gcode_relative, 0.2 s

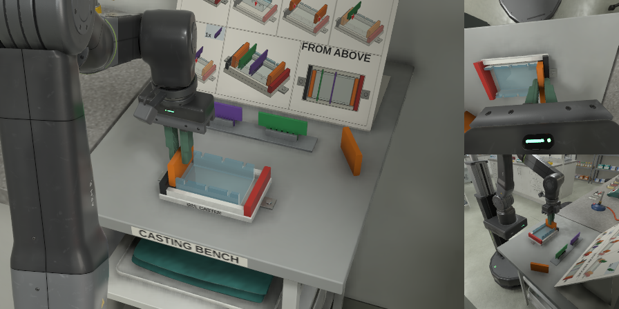R 495 -15 65, 0 0 -100, 14 99 0, 11. Camera -337 -301 815, 74 18 -65, 22 -98 -1

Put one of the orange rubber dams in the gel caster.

G91 G1 X-0.2 Y-0.1 Z-3.9 A0.0 B0.0 C0.0 S7.2
